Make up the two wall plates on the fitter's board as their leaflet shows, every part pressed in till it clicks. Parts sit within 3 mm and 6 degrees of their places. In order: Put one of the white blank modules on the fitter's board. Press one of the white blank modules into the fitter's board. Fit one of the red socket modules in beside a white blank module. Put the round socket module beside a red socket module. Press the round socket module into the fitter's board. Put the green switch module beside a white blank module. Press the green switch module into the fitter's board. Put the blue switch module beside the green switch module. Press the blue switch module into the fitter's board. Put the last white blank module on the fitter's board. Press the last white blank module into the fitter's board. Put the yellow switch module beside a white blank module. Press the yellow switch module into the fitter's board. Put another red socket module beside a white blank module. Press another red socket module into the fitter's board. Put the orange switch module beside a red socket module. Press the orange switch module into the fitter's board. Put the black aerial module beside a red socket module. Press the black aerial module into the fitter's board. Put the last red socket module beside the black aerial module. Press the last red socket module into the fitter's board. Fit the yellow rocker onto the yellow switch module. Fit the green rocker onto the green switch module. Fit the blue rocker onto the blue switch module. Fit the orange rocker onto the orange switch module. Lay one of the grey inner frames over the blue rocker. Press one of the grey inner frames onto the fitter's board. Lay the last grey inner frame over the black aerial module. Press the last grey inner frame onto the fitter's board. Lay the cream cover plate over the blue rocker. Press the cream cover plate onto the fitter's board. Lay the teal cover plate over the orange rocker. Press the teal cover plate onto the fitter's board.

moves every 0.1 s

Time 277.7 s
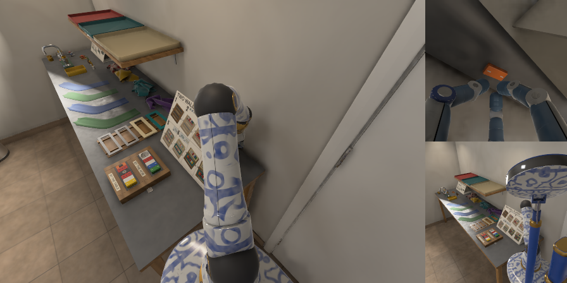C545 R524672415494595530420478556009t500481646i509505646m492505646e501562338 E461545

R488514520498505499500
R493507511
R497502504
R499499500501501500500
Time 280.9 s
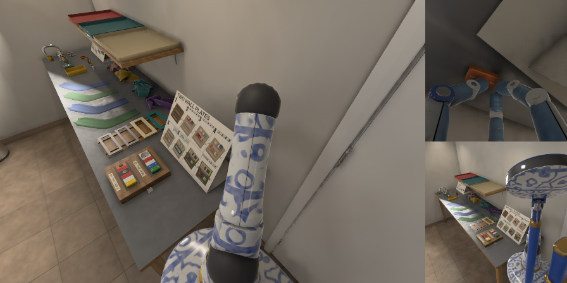C545 R530681400488597521424477561011t500479646i509505646m492505646e525559335 E461545

R510504478497499503500t500488503
R507500484497499503500t500491503
R503495490t500495503
R500493497497500499500t500502501
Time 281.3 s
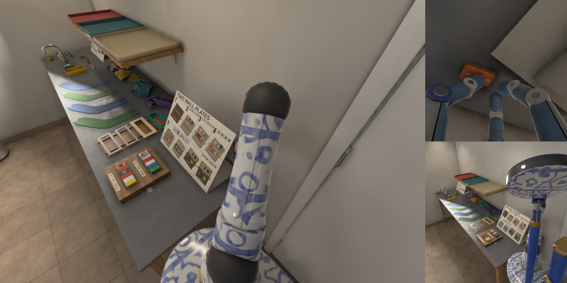C545 R532679394485597518424477561015t500473649i509505646m492505646e528557331 E461545

R498492501494500496500t500509499
R496493504491500493500t500507498
R495495505489500491500
R495496504490500492500
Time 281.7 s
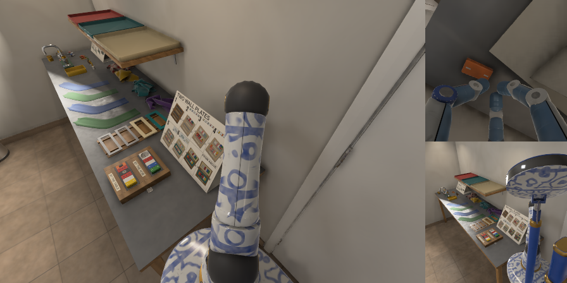C545 R531676395495600505422493563009t500481647i509505646m492505646e519558334 E461545

R496497503493501493500t500500499
R498498501496500496500
hold
hold
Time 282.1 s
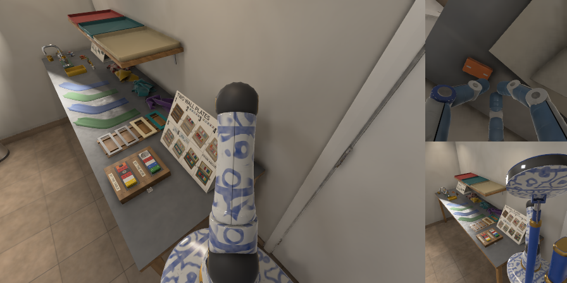C545 R531676396500600500422500563009t500481646i509505646m492505646e514560336 E461545

hold
Rt500488500
Rt500482501
Rt500477503
Rt500475502
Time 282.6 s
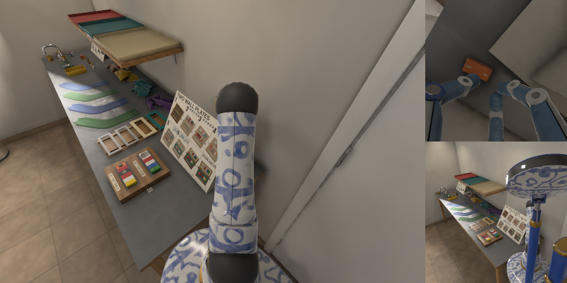C545 R531676396500600500422500563021t500464648i509505646m492505646e514560336 E461545

Rt500476500
Rt500480497
hold
Rt500495499
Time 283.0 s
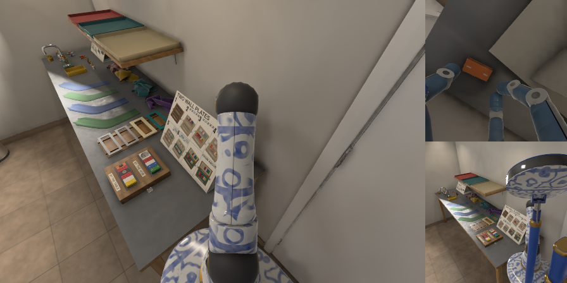C545 R531676396500600500422500563038t500438647i509505646m492505646e514560336 E461545

hold
hold
R502508499500499500500t500498500
R504515497500498500500
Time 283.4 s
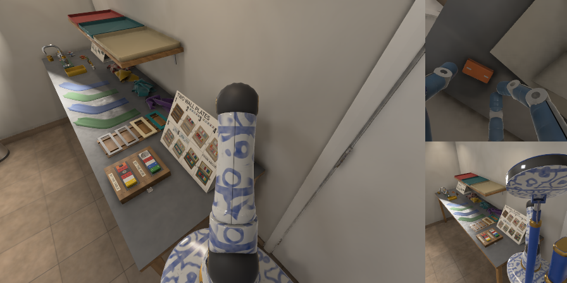C545 R531678395500600499422500562040t500436647i509505646m492505646e514560337 E461545

R503515497t500498500
R502513498
R502510498
R502507498
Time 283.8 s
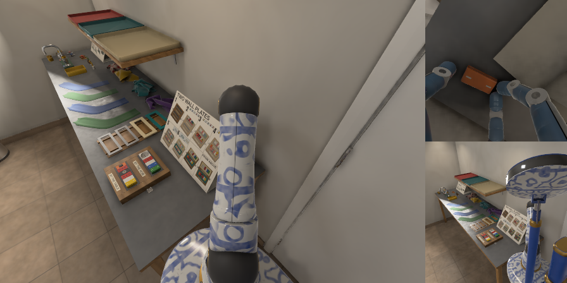C545 R532683394500600499421500562040t500434647i509505646m492505646e516563339 E461545

R501504499
R501501500
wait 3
Rt500506501
hold
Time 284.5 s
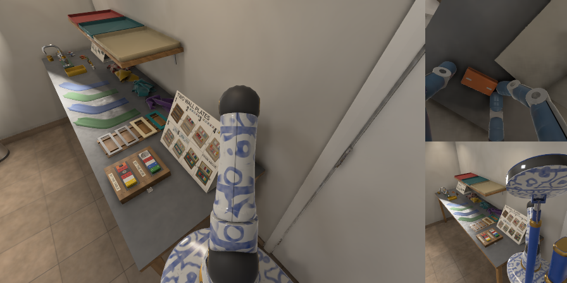C545 R532684394500600500421500562039t500435647i509505646m492505646e516563339 E461545

Rt500506500
Rt500506500
Rt500506500
Rt500506500
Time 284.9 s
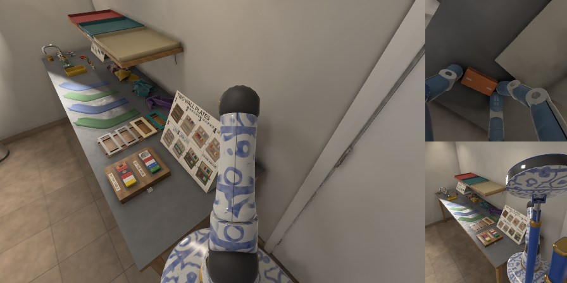C545 R532684394500600500421500562034t500444647i509505646m492505646e516563339 E461545

Rt500506500
hold
hold
R500493500t500506500
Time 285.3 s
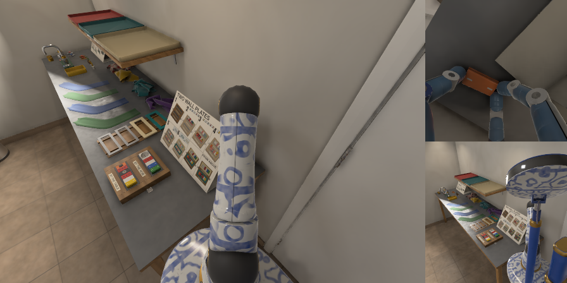C545 R532684394500600499421500562032t500447647i509505646m492505646e516563339 E461545

R500485500
R500482500
R500485500
R500491500
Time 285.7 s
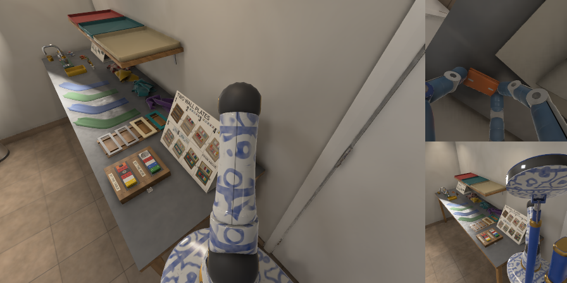C545 R533677394500600500421500562031t500449648i509506647m492506647e515560336 E461545

hold
hold
hold
R501495488501503502500
R502490475502508504500
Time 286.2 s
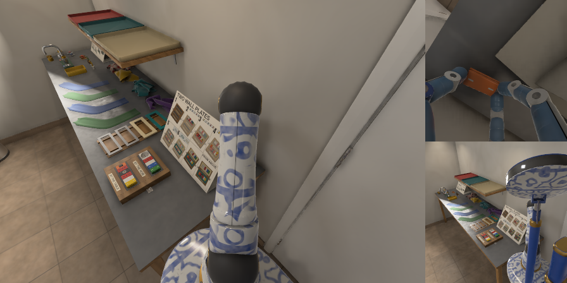C545 R533676392499600500422499563032t500449648i509506647m492506647e516558334 E461545

R502485464502512506500
R501483458501515507500
R498482456500516507500
R493483457500517507500
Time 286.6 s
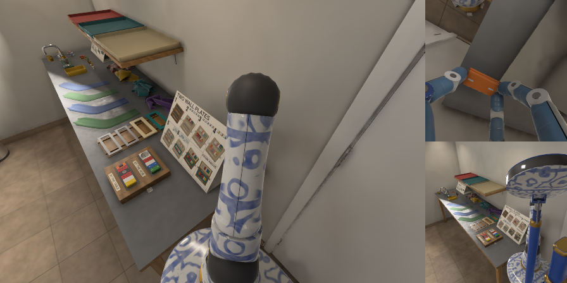C545 R532669375490599504438490578032t500449648i509506647m492506647e519547320 E461545

R487485461499518505500
R481486465497519504500
R475488471496519503500
R470491477496518502500
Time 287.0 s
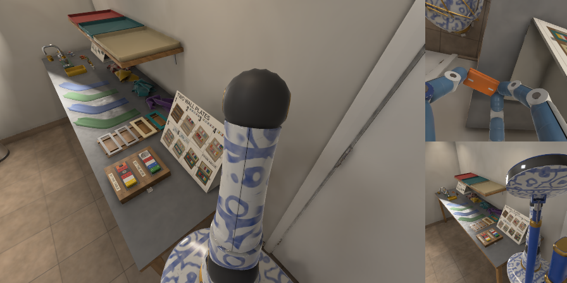C545 R524663360486599506463489592032t500449648i509506647m492506647e516539306 E461545

R465493483495518501500
R461495488495518501500
R457496492495518500500
R455496495495518499500
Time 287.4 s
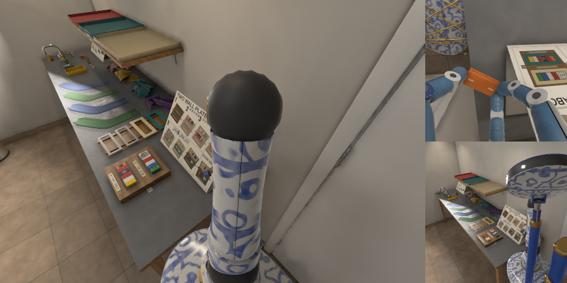C545 R508660354488599504490495599032t500449648i509506647m492506647e510536299 E461545

R452497498495518499500
R449499501496518499500
R447500504497518499500
R447499506497517499500
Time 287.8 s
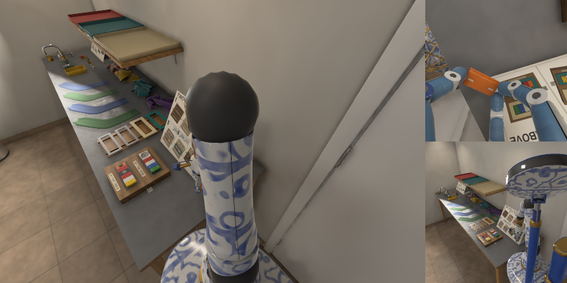C545 R486660354491600501517501599032t500449648i509506647m492506647e502537300 E461545

R446500508497516499500
R447501511498516498500
R448501512499515498500
R447502514499514499500
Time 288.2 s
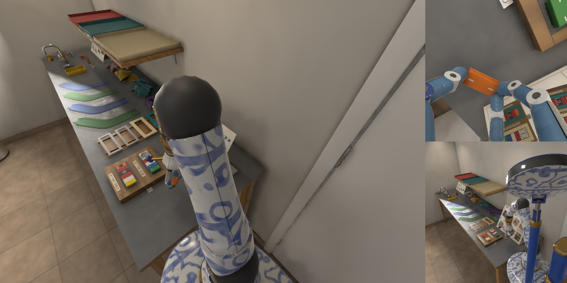C545 R463660358495600499540503592032t500449648i509506647m492506647e490541305 E461545

R448502516499513499500
R449503518500513499500
R450504519500512499500
R451504521500511499500
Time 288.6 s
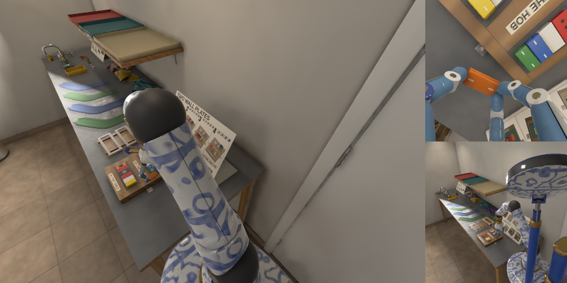C545 R440661366498600498557503582032t500449648i509506647m492506647e476550311 E461545

R452505523501510499500
R452506523501509500500
R453508525501509500500
R455509526502509499500
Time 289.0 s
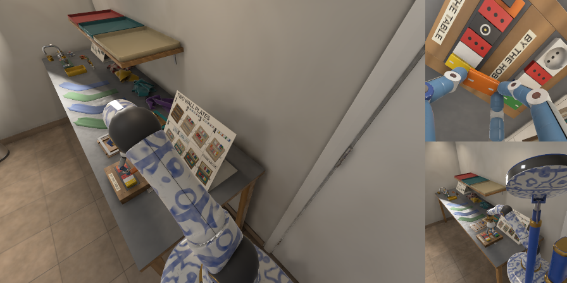C545 R419664376501600499568501573032t500449648i509506647m492506647e462564318 E461545

R456510526502508498500
R459510524502507499500
R468509520502506500500
R479507515501504500500
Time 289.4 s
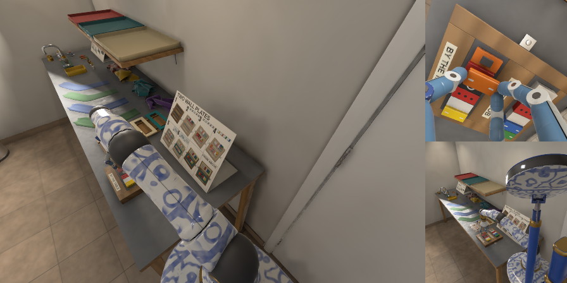C545 R402668385504600500576497565032t500449648i509506647m492506647e451586325 E461545

R489504509
hold
hold
hold
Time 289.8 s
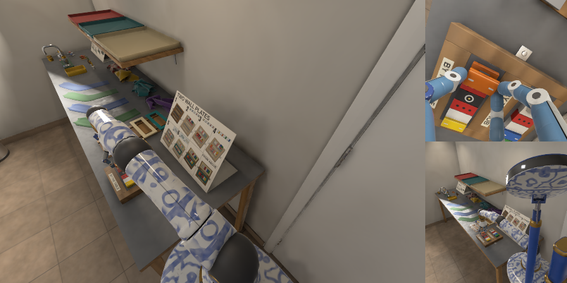C545 R399669388504600501577497564032t500449648i509506647m492506647e450593328 E461545

hold
hold
R501499500
hold
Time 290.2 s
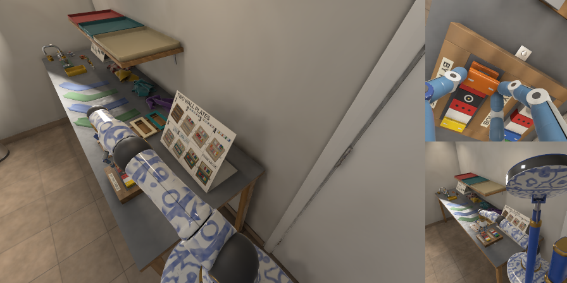C545 R399669388503600501577497564032t500449648i509506647m492506647e450592327 E461545

hold
hold
R500502500501500501500
R500505500
R499506500501500501500
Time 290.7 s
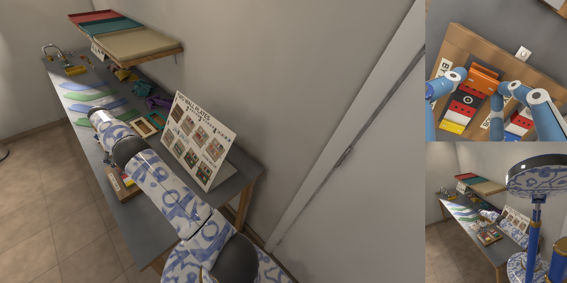C545 R399670388503600502577497564032t500449648i509506647m492506647e450591327 E461545

R499508500
R500508500
R500508500
R500504500
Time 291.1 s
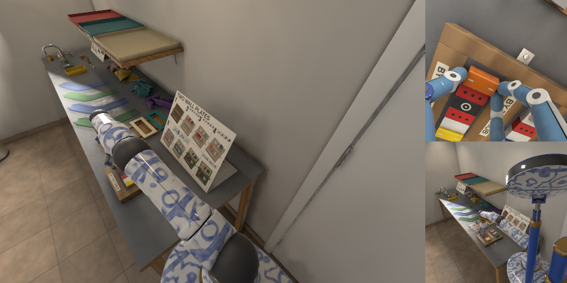C545 R399674388502600502577497564031t500449648i509506647m492506647e450592327 E461545

hold
hold
Rt500495500
Ri500497500m499497500
Rt500495500
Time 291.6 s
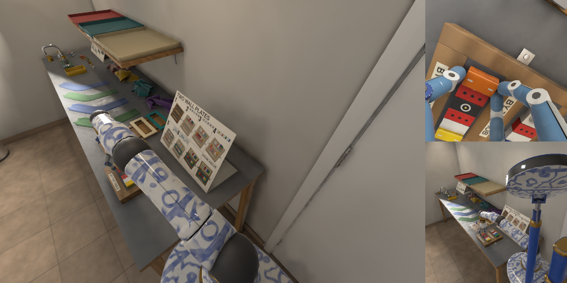C545 R399674388502600502577497564033t500446648i509506647m492506647e450592327 E461545

Rt500495500i500497500
Rt500495500
Rt500495500
Rt500495499m500498499
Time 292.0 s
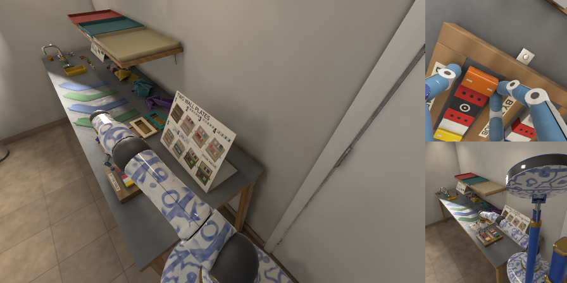C545 R399674388502600502577497564037t500440648i508505647m491505647e450592327 E461545

hold
hold
R501489501
R502480502
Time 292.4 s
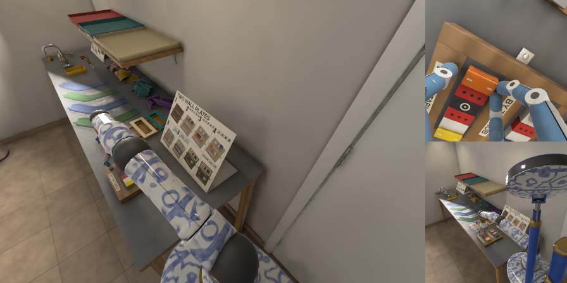C545 R399674388502600502577497564039t500437647i509505647m491505646e450591327 E461545

R497485497499501501500t500499500i500501499m500501500
R489498490i500502500
R486504489499500501500t500498500
R489504490499500501500
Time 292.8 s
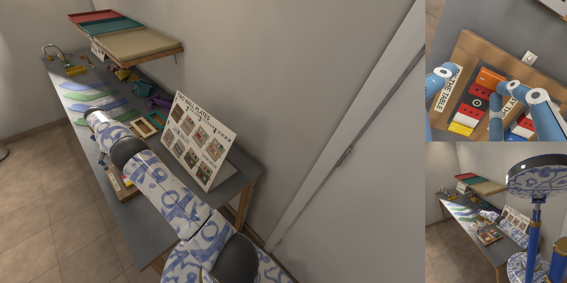C545 R395669385501600501577499563040t500436647i509505646m491505646e449591326 E461545

R495506495
R498507498t500499500
R499506500
R500506500
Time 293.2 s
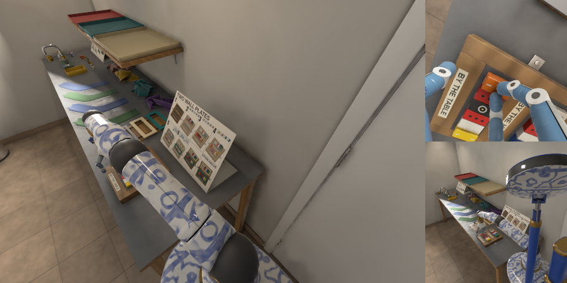C545 R393672384500600501578499563041t500434647i508505646m491505646e448593326 E461545

R500506500499500500500m501499500
Rm501500500
hold
hold
R500498500t500502500
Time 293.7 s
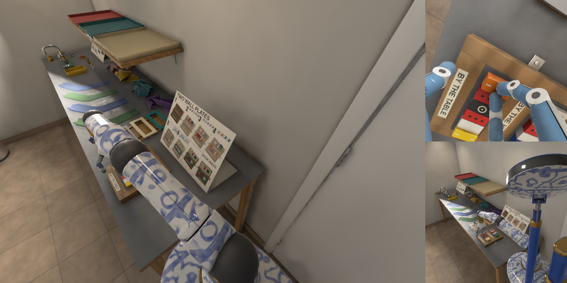C545 R393672384500600500578500563040t500434647i508505646m491504646e448593326 E461545

R500491499
R500485500
R501484500t500501500
R501491500
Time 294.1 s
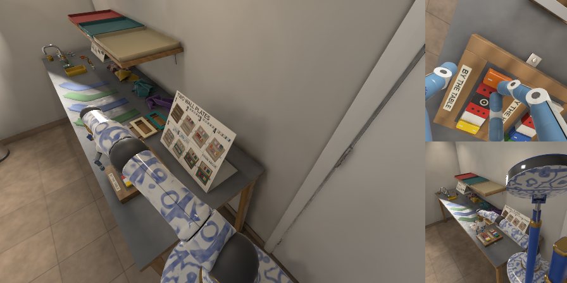C545 R393667384500600500578500563039t500436647i509505647m492505646e449591326 E461545

hold
hold
hold
R503497495500496500500t500524500i526515500m473515501
R506495488500491500500t500518500i531518500m469518501
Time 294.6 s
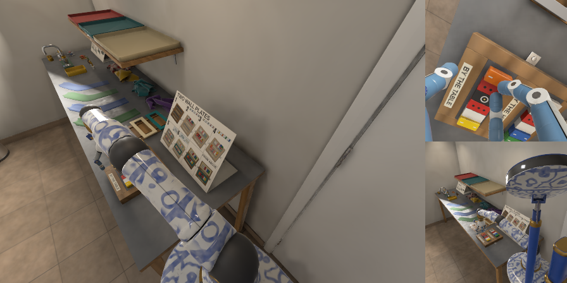C545 R394666383500600500576500565042t500441647i513508647m488507647e450589325 E461545

R509491481500487500500t500507499i531518499m468519500
R511490477500485500500t500490499i523513499m476514499
R512490476500483500500t500485500i518511499m481511499
R513490475500482500500
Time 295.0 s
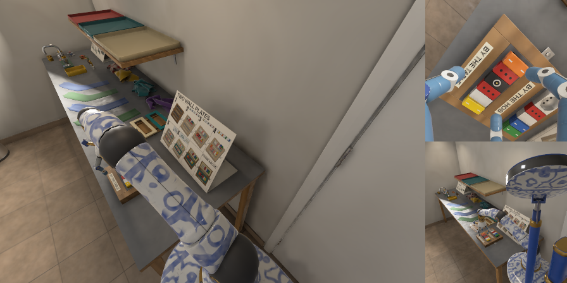C545 R399662373500600500559500580094t500444647i547527647m453527647e453574318 E461545

R513490474500482500500
R513491475500482499500
R513492475500483499500
R513492475499483499500i501500500
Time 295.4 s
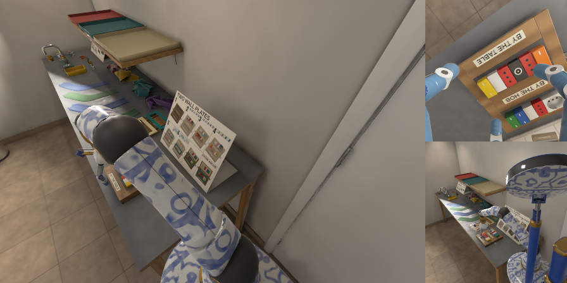C545 R405658362500600501536499593107t500438647i553531646m447531646e459562311 E461545

R513493475499482499500
R513494475500482500500
R513495474500482500500
R513496475499483499500
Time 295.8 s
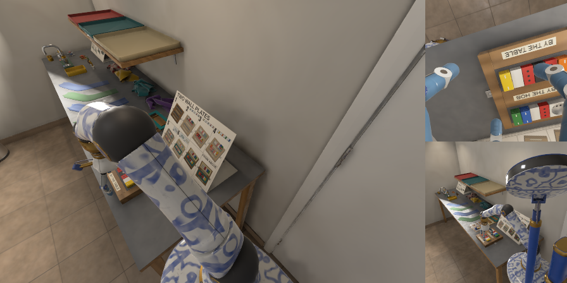C545 R410655351499600501508499600107t500438647i554531646m446531646e466553305 E461545

R513498476499483499500
R513498475500482499500
R513499474500482499500
R513500475499483499500
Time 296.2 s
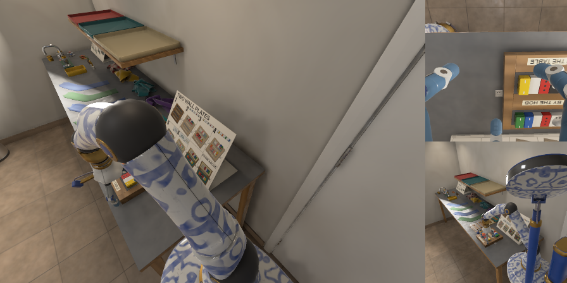C545 R416655340500600501481499598107t500438647i554531646m446531646e472547300 E461545

R513501475499483500500
R513501475500482500500
R513502474500482499500
R513502475499483499500
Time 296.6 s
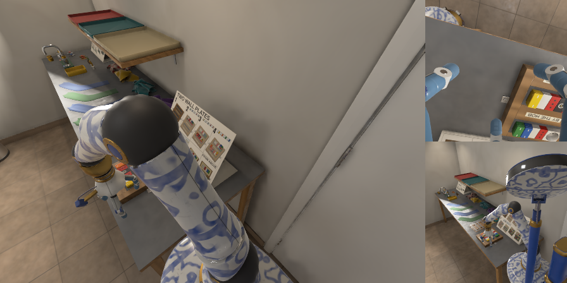C545 R422655329500600501455499589107t500438647i554531646m446531646e478543295 E461545

R512502476499483500500
R511503478500484500500
R509503483500488499500
R507502488499492499500
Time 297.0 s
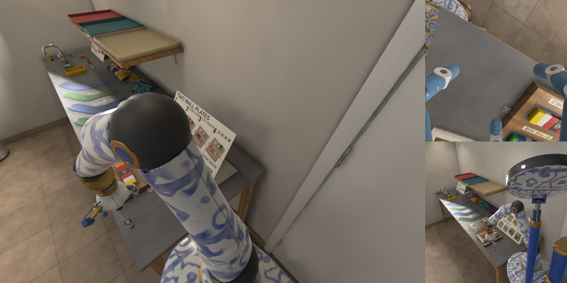C545 R427657319500600501436500577107t500438647i554531646m446531646e482540292 E461545

R504501494499496500500
R501500498500499500500
hold
hold
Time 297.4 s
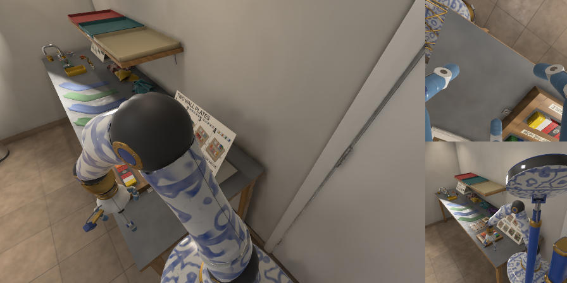C545 R428657317500600500433500574107t500438647i554531646m446531646e483540291 E461545

E502500
E518504
E546511
E572517
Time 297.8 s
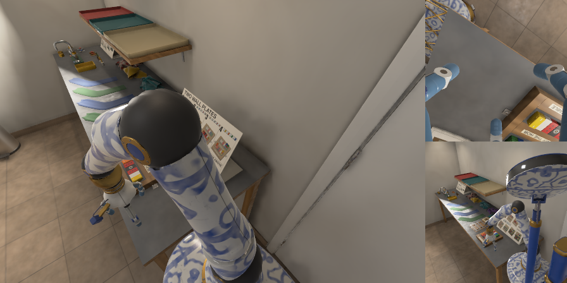C546 R434656323500600500438500579107t500438647i554531646m446531646e487539293 E465546

E582519
E569516
hold
hold
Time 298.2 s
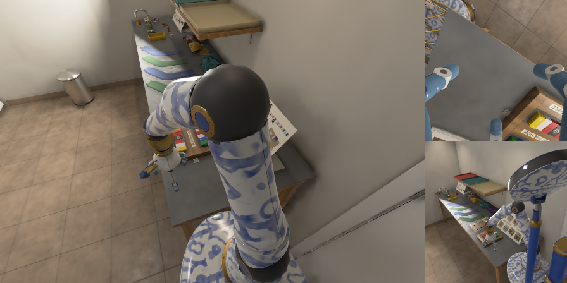C550 R465655339500600500465500594107t500438647i554531646m446531646e507538295 E483550

hold
hold
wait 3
R500499500
hold
